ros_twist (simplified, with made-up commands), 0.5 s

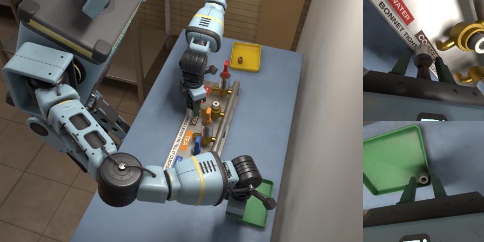R 605 -319 35, 0 0 -100, -6 -100 0, 33. L 388 29 54, 0 0 -100, 62 -79 0, 56. Base. Camera 573 -822 1033, -16 61 -77, 97 26 0

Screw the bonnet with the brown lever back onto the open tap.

right_twist: {linear: {x: 0.000, y: 0.000, z: -0.001}, angular: {x: 0.00, y: 0.00, z: 0.00}}
right_gripper: {position: 0.012}
left_twist: {linear: {x: 0.000, y: 0.000, z: -0.001}, angular: {x: 0.00, y: 0.00, z: 0.00}}
left_gripper: {position: 0.029}
cmd_vel: {linear: {x: 0.000, y: 0.000}, angular: {z: 0.000}}
